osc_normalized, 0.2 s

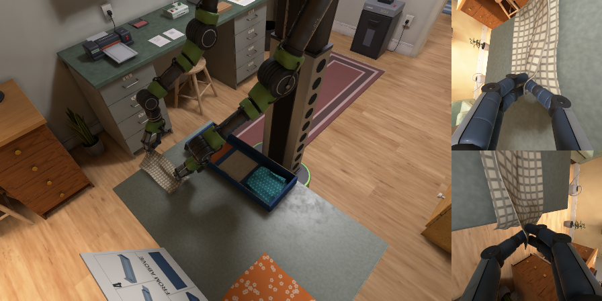R 618 -178 40, 61 18 -77, 78 6 63, 0, tips 0 -5 146, 12 5 147, -12 6 148. L 602 36 40, 59 -41 -70, -78 -6 -63, 0, tips 0 5 147, 12 -6 147, -12 -5 148. Base. Camera 828 678 950, -38 -52 -77, -75 65 -7

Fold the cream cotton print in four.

[-0.014, -0.002, -0.026, -0.005, 0.018, 0.000, 1.00, 0.000, 0.000, 0.000, 0.000, 0.000, 0.000, 0.000, 0.000, 0.000, -0.009, 0.001, -0.027, -0.002, 0.026, 0.001, 0.99, 0.000, 0.000, 0.000, 0.000, 0.000, 0.000, 0.000, 0.000, 0.000, 0.000, 0.000, 0.000]
